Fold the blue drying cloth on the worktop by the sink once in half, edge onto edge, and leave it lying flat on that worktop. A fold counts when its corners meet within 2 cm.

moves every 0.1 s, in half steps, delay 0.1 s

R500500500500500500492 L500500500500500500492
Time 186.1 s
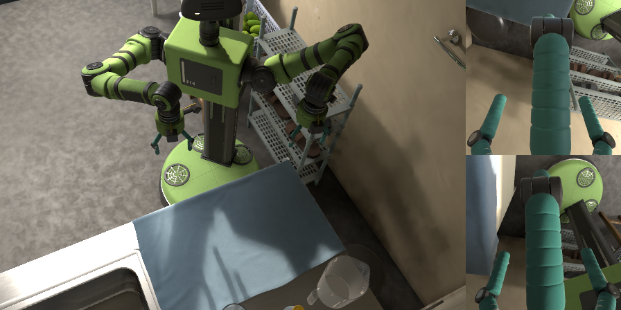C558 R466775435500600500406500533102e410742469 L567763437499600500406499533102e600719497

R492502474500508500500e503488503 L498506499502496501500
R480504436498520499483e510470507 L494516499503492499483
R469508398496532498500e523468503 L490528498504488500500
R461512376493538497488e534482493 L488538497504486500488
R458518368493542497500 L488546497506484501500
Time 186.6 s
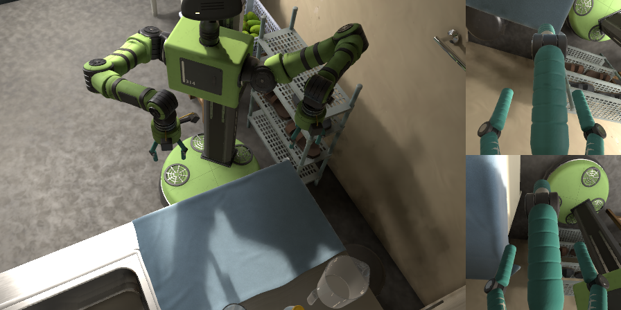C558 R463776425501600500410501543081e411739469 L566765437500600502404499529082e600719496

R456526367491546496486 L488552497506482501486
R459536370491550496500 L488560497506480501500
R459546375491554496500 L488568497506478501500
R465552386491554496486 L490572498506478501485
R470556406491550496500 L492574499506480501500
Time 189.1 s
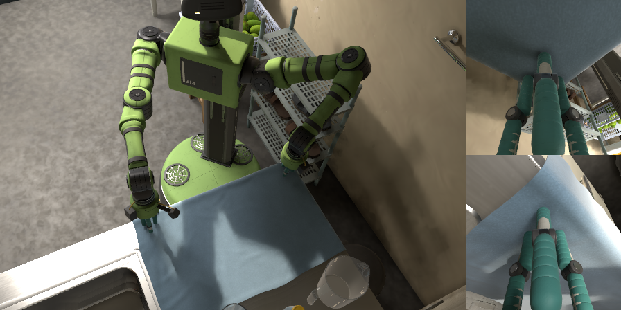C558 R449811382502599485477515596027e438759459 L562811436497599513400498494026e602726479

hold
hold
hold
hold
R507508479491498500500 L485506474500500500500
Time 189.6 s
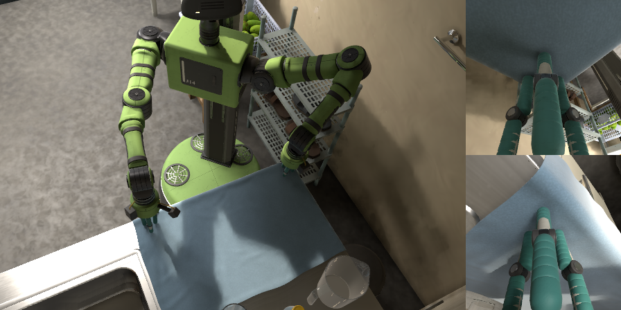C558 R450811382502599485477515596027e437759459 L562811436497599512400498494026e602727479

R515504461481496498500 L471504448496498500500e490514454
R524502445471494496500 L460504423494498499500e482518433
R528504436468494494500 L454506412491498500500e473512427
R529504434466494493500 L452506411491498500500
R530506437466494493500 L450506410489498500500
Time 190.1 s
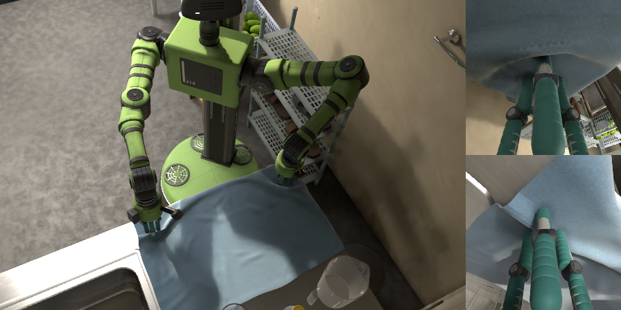C558 R453811375505596471475529592027e436759459 L556812425497600509400498493026e600729471

R531506435468494494500 L453504409489498500500
R531506435468494494500 L451504408488498501500
R531508435468494494500 L451504408490498502500
R530508437467496496500 L449504412490500502500
R528508438467494496500 L452504415488500501500
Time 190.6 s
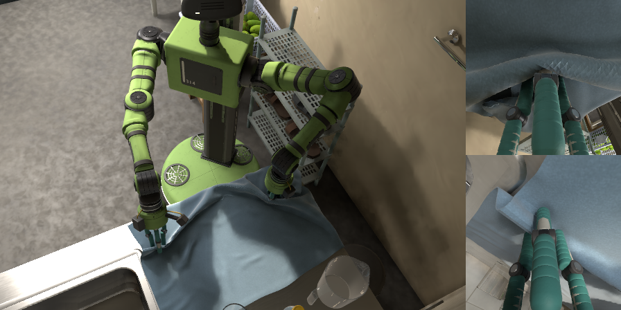C558 R459810363510587452473549583026e438762459 L548812408497600502400498492026e591727458

R524502445468494494500 L458498427489498500500
R515478467476496496500 L476470456491498500500
R501452492487496499500 L495440491
R486440518502496505500 L516430529497502501500
R472442538515492511500 L531436558500506500500
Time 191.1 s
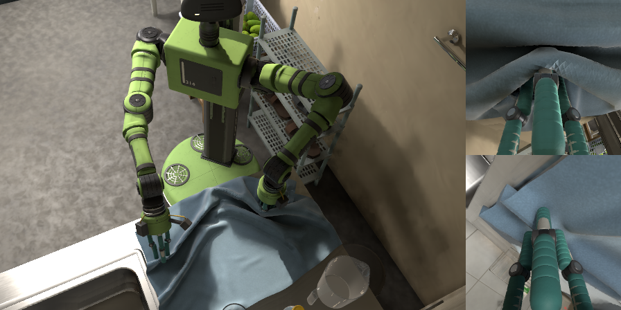C558 R462807356513578439472562573027e438763459 L542807398498600497400497491026e583725451

R455458548526490516500 L546456579503508497500e557496569
R437472549530488520500 L555472588504510495500e564506577
R419482549534488522500 L562484597506510496500e572520584
R407488553534488522500 L564490607506510496500e577532593
R399490556532488521500 L567494615506510496500e571534602
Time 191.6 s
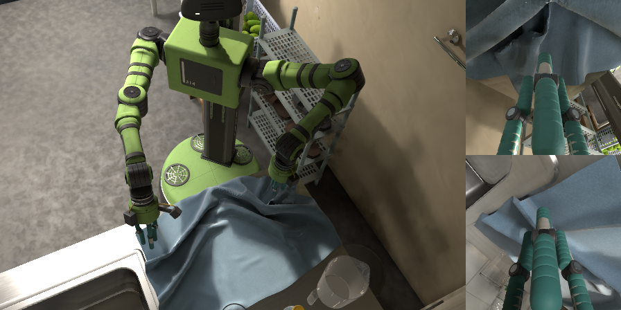C558 R451800364507589454460545580027e434756460 L552799414499600498400499496026e595725465

R399494554529490517500 L564498612506510496500e556524606
R424496538520494513500e488492501 L547500582e534514581
L526502549
R481500509
hold
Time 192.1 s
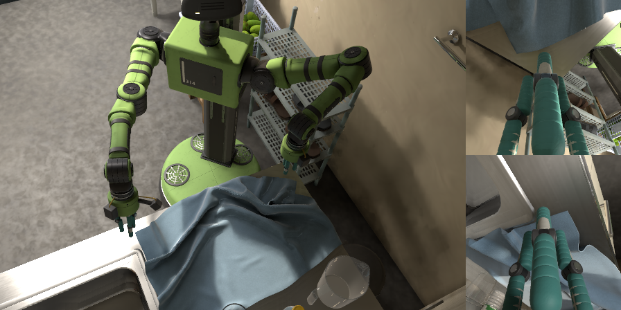C558 R436798372500595468453529583027e434754460 L561798430500600500400500501026e605730483

hold
hold
R517512505502510495500 L505510485500514500500
R535522509504522491500 L508518468500528500500
R546534510508532488500 L509530456500538500500
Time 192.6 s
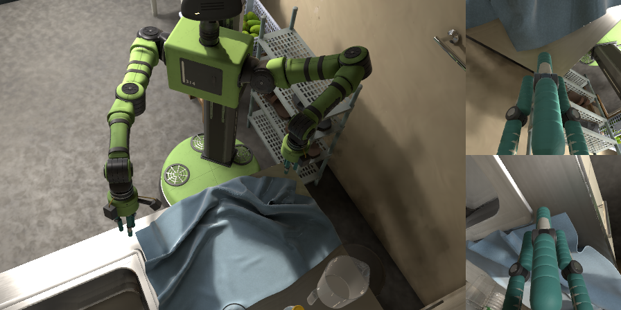C558 R436799373500595469455528585027e433754460 L561799430500600501400500505026e605730483

R547536508508536486500 L509536456500542500500
R541538507508538486500 L507540464499544502500
R530538507506538485500 L506540472497544501500
R519538506505532489500 L504538482497536501500
R510536502504524491500 L502538490498528499500
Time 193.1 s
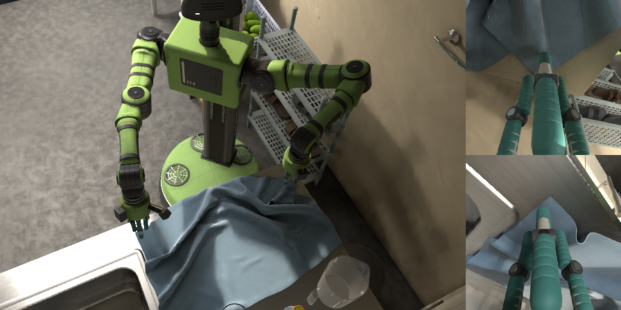C558 R444806375502596473479527594027e437757459 L563806423500600501405500533026e607737476

R504532500 L500536496
R502528501e498514499 L501532498
R502520501 L500524500
R498510499500500500493 L499514502500502500494
R500510500
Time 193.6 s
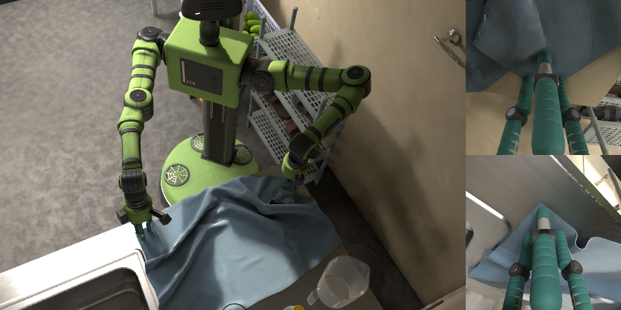C558 R445811375503597474487526596027e438760459 L563812422500600500409500541026e607741474

R501510498500500500488 L498506499500500500490
R503510497 L498504495
R504510495499500502494 L496504494500498500492
R505510494 L494504493
R507508494500500500495 L492504492500500500500
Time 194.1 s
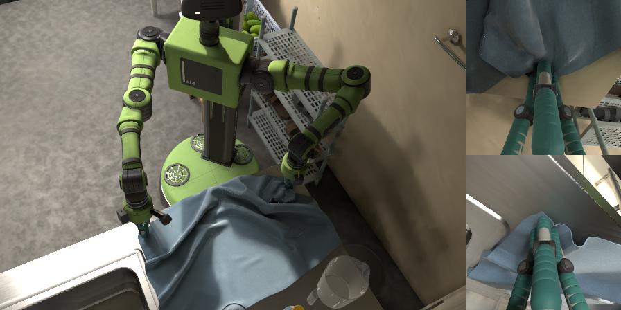C558 R445811375503596474488526596006e437760459 L563812422500600500409500541007e607741474

R509508495498500499500e502502501 L492504492500500500495
R508508497 L492504492
R508508497
R508508497 L492504492
R511508496500498500500 L494504493
